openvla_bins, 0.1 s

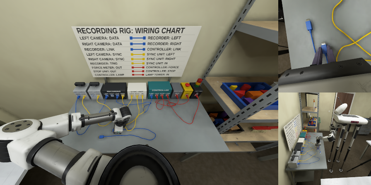R -171 265 657, -41 66 63, -10 -72 69, 16. Base. Head 0 46. Camera 673, 0 -70 -72

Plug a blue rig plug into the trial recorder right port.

126 118 123 128 133 133 1 128 128 128 128 128
